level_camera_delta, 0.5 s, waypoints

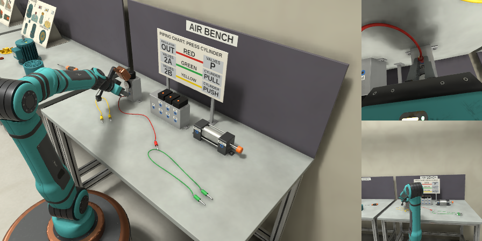R -287 838 1384, 51 68 53, -72 1 69, 13. Camera 893, 0 59 81, 100 -1 0

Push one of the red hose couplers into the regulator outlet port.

R503501503502499499487
